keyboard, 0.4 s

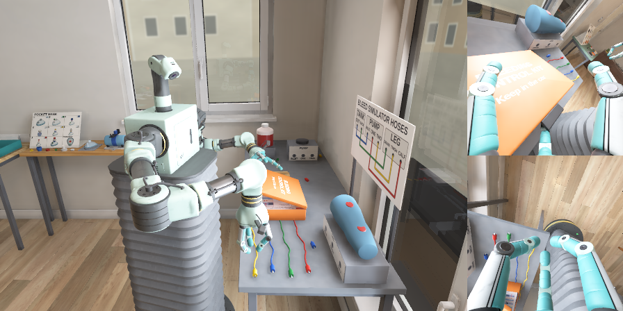R 38 589 781, 0 100 0, -96 0 28, 21, tips 0 -18 147, 16 9 147, -16 10 147. L 150 633 1449, 41 42 -81, -17 -84 -52, 142, tips 0 82 146, 71 -41 147, -72 -41 146. Base. Camera 828, -1 35 93, 100 3 0

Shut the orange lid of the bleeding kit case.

L> a10 f30 s2 i1 e3 l2 x1
